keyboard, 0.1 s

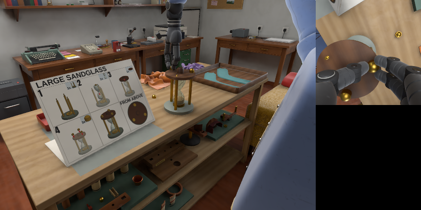R 71 274 1000, -1 100 0, -26 0 97, 10, tips 0 -10 175, 15 20 178, -15 23 178. Base. Camera 493, 0 44 90, 100 1 0

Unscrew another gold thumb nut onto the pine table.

> z3 thumb 0 -1 0 index 0 2 0 middle 0 2 0
